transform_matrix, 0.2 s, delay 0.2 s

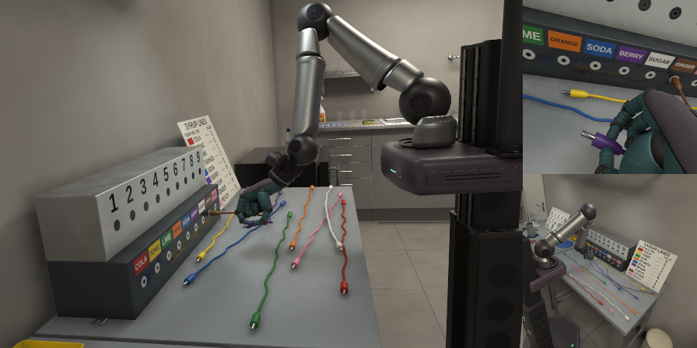R 500 28 74, 17 29 -94, 88 -48 1, 3, tips 18 32 107, 19 56 109, 7 45 63, -11 43 56, -22 42 51. Base. Camera 397 965 416, 7 -97 -21, -100 -5 -7
matrix: 0.445 0.879 0.170 0.500 0.830 -0.476 0.289 0.028 0.335 0.012 -0.942 0.074; gripper: 0.003; thumb: 0.018 0.032 0.107; index: 0.019 0.056 0.109; middle: 0.007 0.045 0.063; ring: -0.011 0.043 0.056; little: -0.022 0.042 0.051
base: 0.000 0.000 0.000

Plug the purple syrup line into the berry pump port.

matrix: 0.681 0.678 0.277 0.518 0.636 -0.735 0.235 0.010 0.363 0.016 -0.932 0.073; gripper: 0.000; thumb: 0.019 0.049 0.097; index: 0.023 0.036 0.095; ring: -0.010 0.043 0.056; little: -0.022 0.041 0.051
